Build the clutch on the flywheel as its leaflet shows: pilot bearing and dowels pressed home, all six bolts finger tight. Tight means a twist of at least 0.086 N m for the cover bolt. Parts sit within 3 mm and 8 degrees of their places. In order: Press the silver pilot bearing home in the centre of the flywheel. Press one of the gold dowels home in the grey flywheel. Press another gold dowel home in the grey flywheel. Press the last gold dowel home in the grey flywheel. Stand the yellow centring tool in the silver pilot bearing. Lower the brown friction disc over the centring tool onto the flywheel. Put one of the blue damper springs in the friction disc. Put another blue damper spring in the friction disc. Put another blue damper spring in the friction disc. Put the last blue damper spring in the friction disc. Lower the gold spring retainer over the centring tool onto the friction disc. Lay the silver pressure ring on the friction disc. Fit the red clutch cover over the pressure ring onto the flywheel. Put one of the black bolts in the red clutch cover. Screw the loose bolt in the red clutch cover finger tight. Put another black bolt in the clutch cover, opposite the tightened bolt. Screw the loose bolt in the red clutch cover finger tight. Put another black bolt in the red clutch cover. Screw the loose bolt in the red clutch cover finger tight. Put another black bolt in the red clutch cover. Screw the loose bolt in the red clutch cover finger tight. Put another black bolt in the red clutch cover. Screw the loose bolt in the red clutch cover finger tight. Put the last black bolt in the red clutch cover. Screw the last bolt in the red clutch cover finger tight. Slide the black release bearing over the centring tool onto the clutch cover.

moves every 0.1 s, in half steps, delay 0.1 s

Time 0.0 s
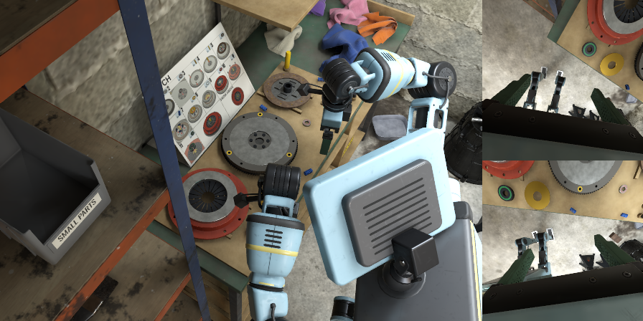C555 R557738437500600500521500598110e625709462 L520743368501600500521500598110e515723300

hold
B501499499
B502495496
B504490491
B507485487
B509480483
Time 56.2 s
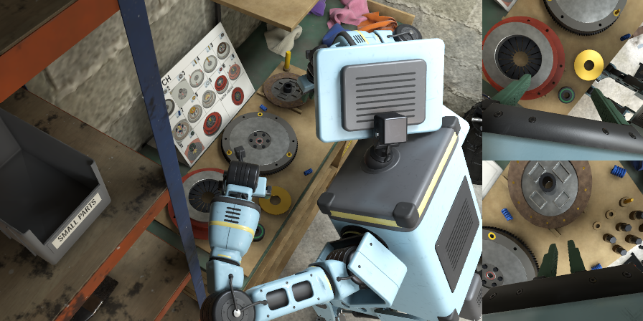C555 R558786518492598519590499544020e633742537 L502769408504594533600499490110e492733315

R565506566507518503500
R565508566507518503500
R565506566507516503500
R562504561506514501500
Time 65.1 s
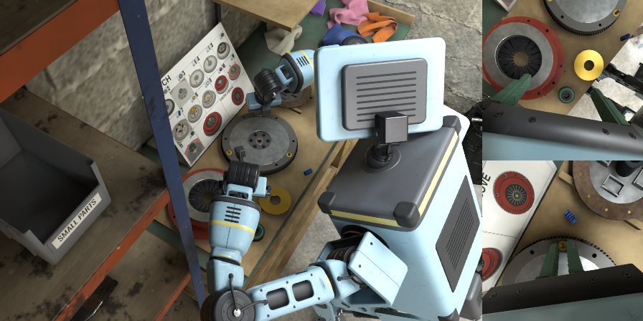C555 R515797508494595529598500522016e589743524 L502769409504594533600500490110e492732315

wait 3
R500488500
R502476500500500500506
R510460498502500502500
R521456502504498501507
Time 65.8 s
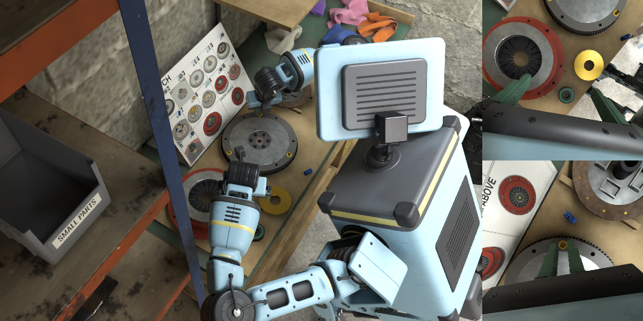C555 R515793508494595529598500522022e589742524 L502769409504594533600500490110e492732315

R535464521513492503500
R546480542522486508503
R549492557526484509500
R545496560527484511503
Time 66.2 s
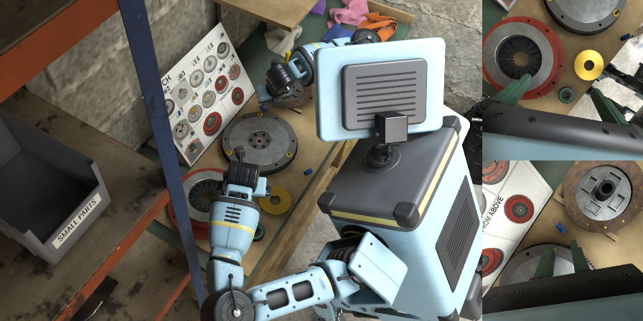C555 R523787513487591540596501529028e596739528 L502769408504594533600500490110e492732315

R541498561527484511500e569498526
R540498563526484509503e570500524
R538500566524484507500e572508522
R536502564520484506500e574514519
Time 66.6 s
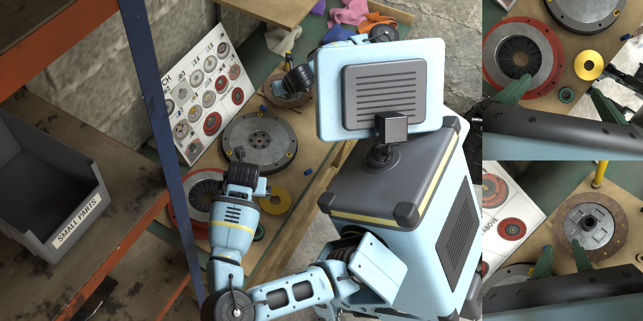C555 R532786527475580554591501540034e611739534 L502769408504594533600500490110e492732315

R532504563513486505500e573514515
R525502560509488506504
R523502561507488505500
R523504559505488503500
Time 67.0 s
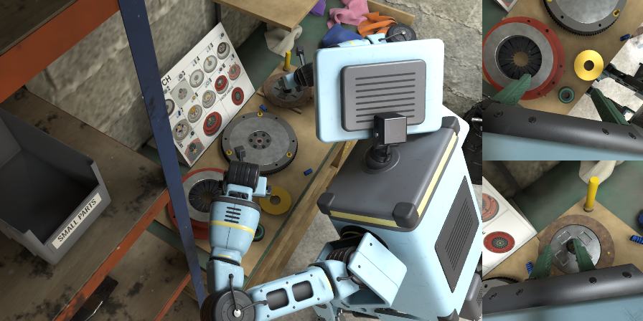C555 R539787540466573559587500550038e627742537 L502769409504594533600500490110e492733315

R523504561505490505500
R525504560505490505504
R523504561507488503500
R521504561507488503500
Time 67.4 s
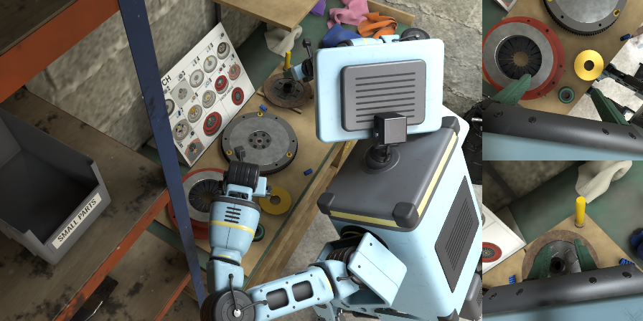C555 R544788553459570558582500557042e640746538 L502769409504594533600500490110e492733315

R518504557505488505500
R519502551505490505500
R516502539505492503500e529502494
R510502529504494501505
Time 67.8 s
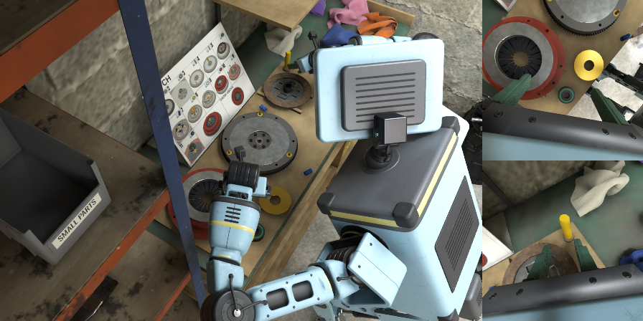C555 R548788564453567558577500563042e650749536 L502769409504594533600500490110e492733315

hold
R501504504500500500497
hold
hold
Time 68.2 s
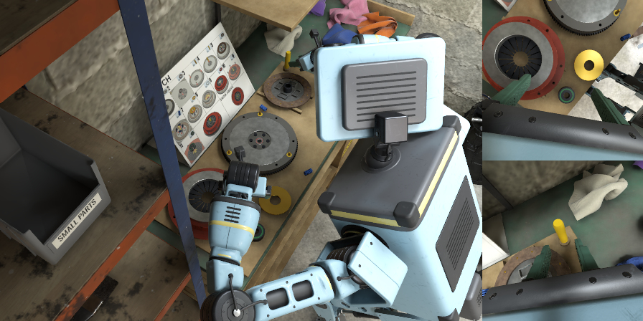C555 R549789567452566558576499565044e653749536 L502769408504594533600500490110e492732315

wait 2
R495502505
R488504513500500500497
R485506515500500500507
R483506518
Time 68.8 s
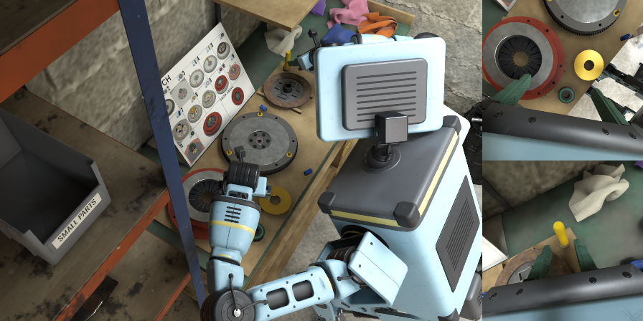C555 R547789569452566558576499565041e651749536 L502769408504594533600500490110e492732315

R483504518
R484504520500500500497
R486506519500500500507
R483508518
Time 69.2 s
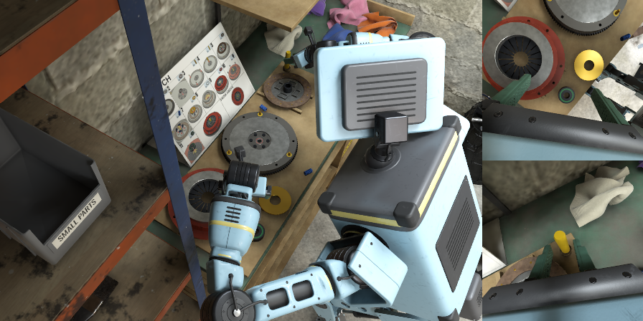C555 R544790573452566558576499565038e648749537 L502769408504594533600500490110e492732315

R485506517
R489504515
R493502508
R498500502500500500503
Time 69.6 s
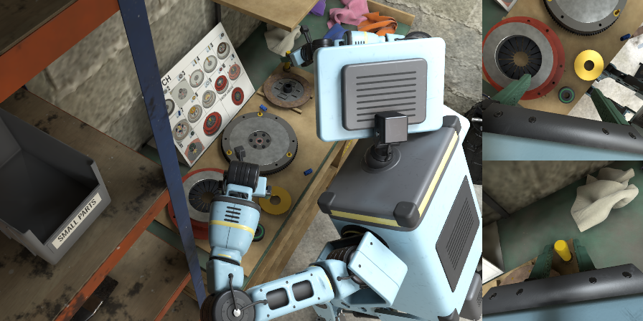C555 R541792576452566558576499565038e645749537 L502769409504594533600500490110e492732315

hold
R500500500500500500460
hold
hold
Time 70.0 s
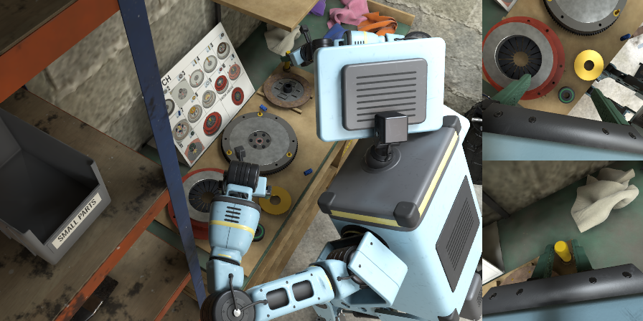C555 R541792576452566558576499565025e644749537 L502769409504594533600500490110e492732315

hold
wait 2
R502490500
R502478500
R504470497
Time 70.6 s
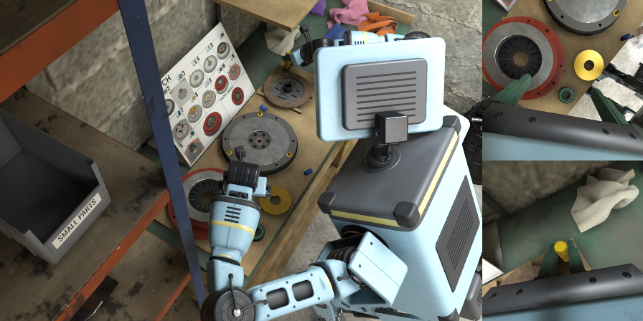C555 R541791576452566558576499565019e644749537 L502769409504594533600500490110e492732315

R507468492
R513462483
R518460470
R520464449
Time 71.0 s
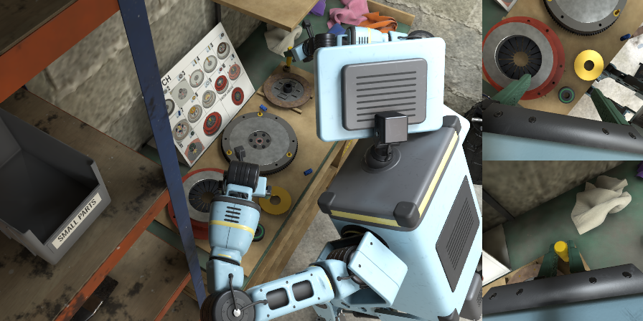C555 R543784574452566558576499565019e646747537 L502769409504594533600500490110e492732315

R519474433
R515482423
R512488420e504488497
R510492420
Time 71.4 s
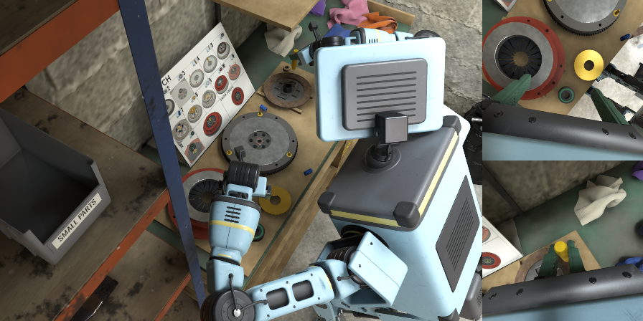C555 R546778561451566558576499565019e650747536 L502769409504594533600500490110e492732315

R503490420
R491492420
R479496419
R473498422
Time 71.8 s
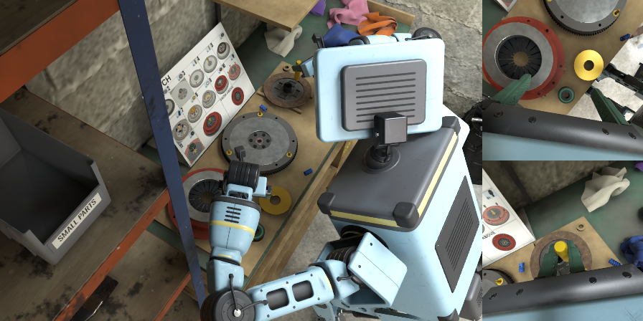C555 R547776544451566558576499565019e647744537 L502769409504594533600500490110e492733315

R471498422e433474500
R471500422e430472496
R471500422e425474493
R471502418e418478489
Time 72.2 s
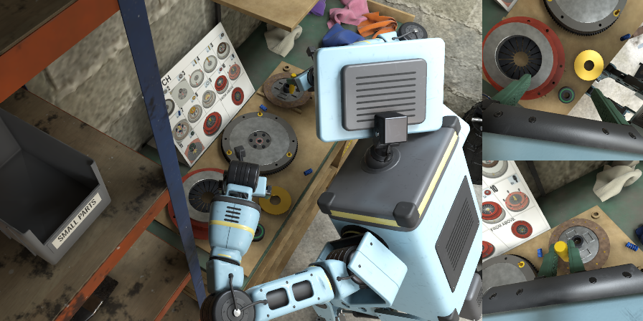C555 R541776527452566558576499565019e633739537 L502769409504594533600500490110e492732315

R467500419e415478483
R462504424e414480479
R457502429
R451504433
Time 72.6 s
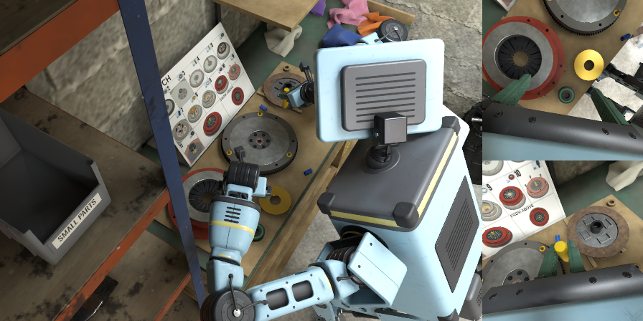C555 R534776510452566558576499565019e614734533 L502769408504594533600500490110e492733315

R449506433
R449502433
R453502434
R456502436
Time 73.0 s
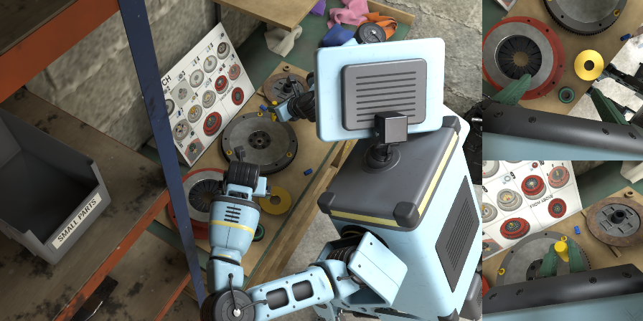C555 R523777496452566558576499565019e596732526 L502769409504594533600500490110e492732315

R459502439
R467506450e453494461
R476512462
R488516480
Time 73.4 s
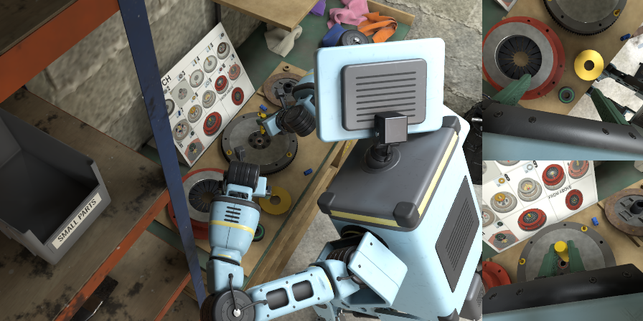C555 R514778483452566558576499565019e582731516 L502769408504594533600500490110e492732315

R494518493
R500514500
hold
hold
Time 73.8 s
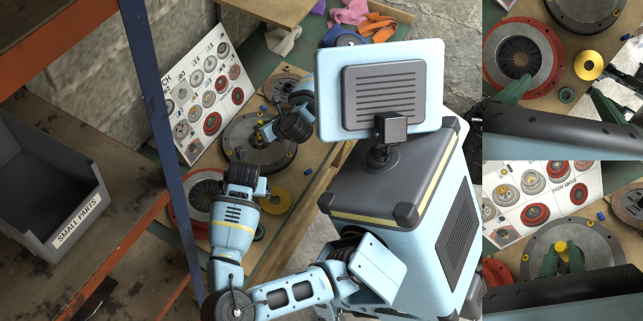C555 R512781480452566558576499565019e579733514 L502769409504594533600500490110e492733315

hold
R498504502
R499508504
R499510504
R500510502
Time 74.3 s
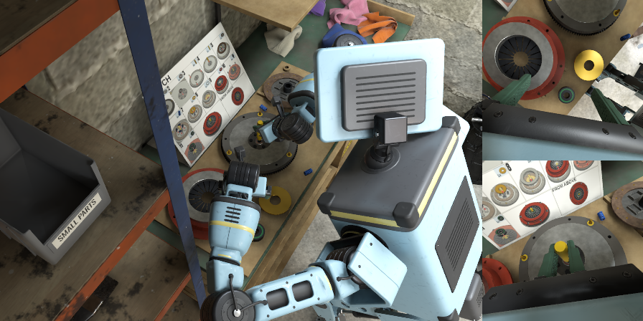C555 R512782481452566558576499565019e579733514 L502769409504594533600500490110e492733315

R500510500
R500508500
R500506500
R500506500
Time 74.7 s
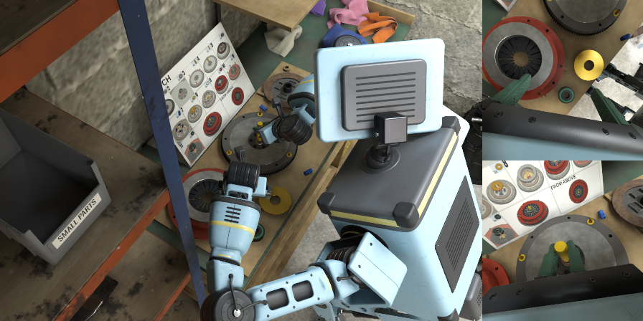C555 R512784481452566558576499565019e579734515 L502769409504594533600500490110e492733315

R500508500
R500508498
hold
hold
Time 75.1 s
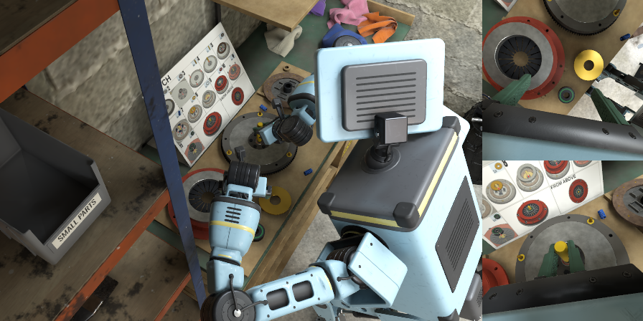C555 R512784481451565558576499565019e579735514 L502769408504594533600500490110e492733315

hold
R500504498
R500502498
R500500498
R500498498498500500500
hold
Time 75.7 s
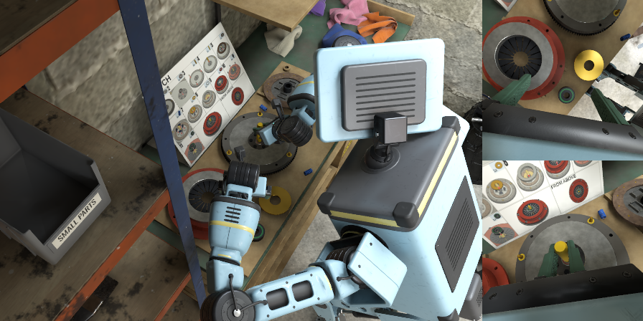C555 R512784481452566558576499565019e578735514 L502769409504594533600500490110e492733315

R500502500
hold
hold
R498502502
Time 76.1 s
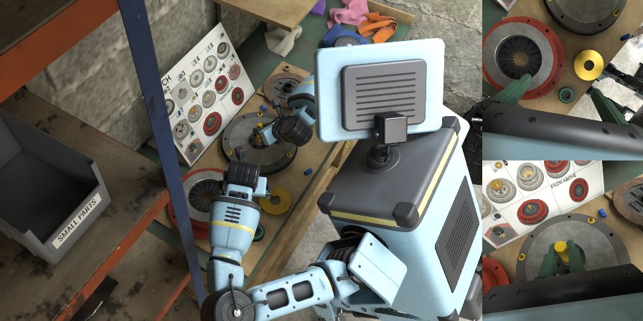C555 R512785481451566558576500565019e578735514 L502769408504594533600500490110e492733315

R498504502
hold
hold
hold
R498502502
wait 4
R500504502
hold
hold
